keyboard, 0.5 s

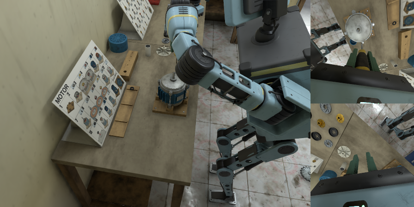R 199 695 1213, 0 100 0, 64 0 -77, 24. L 99 644 905, 1 100 0, -75 0 66, 29. Base. Camera 927, 0 74 67, 100 -1 0

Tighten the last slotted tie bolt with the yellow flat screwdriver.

L> a1 w9 k2 e43 j2 x29
